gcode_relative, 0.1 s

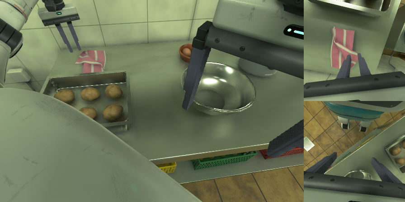R 304 26 254, 0 0 -100, 0 100 0, 128. L 409 702 92, 0 -1 -100, -91 42 -1, 25. Camera 131 47 455, 51 39 -77, 60 -80 0

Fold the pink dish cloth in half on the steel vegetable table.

T1 G91 G1 X0.1 Y-0.1 Z0.0
T2 G91 G1 X0.3 Y-0.2 Z0.0
